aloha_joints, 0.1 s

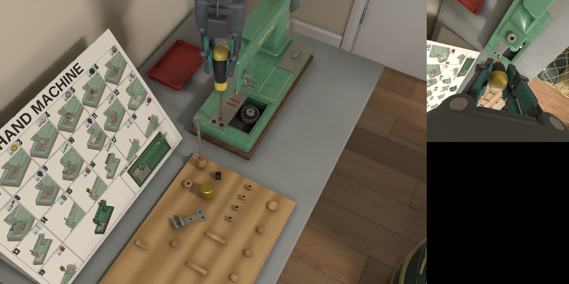R joints 132 -4 26 66 163 69 111, 895 30 250, 0 1 -100, -99 -10 0, 28. Torso joints 530. Base. Camera 727 605 840, 17 -54 -82, -96 -29 -1
[2.300, -0.068, 0.450, 1.144, 2.840, 1.204, 1.936, 0.25, 0.530, 0.000, 0.000, 0.000]

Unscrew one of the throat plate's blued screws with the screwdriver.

[2.293, -0.055, 0.469, 1.144, 2.816, 1.208, 2.274, 0.00, 0.531, 0.000, 0.000, 0.000]
